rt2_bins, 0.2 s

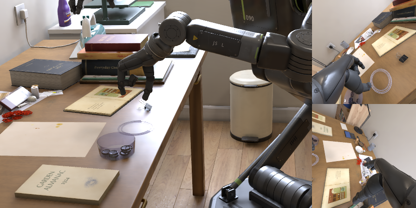R 547 -236 1038, 0 0 -100, 100 0 0, 96, tips 15 -12 123, 21 106 124, 4 106 125, -13 107 122, -28 104 102. L 598 56 857, 8 -12 -99, -56 81 -14, 31, tips 15 -15 124, 15 -78 125, 6 -44 74, -10 -40 66, -21 -39 60. Camera 1223 1179 1306, -49 -80 -35, -84 54 -6

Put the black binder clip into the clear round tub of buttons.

0 128 128 128 128 128 128 0 128 128 128 128 128 128 128 128 128 128 128 128 128 128 128 119 118 126 130 124 100 174 128 128 128 128 128 128 128 128 128 128 128 128 128 128 128
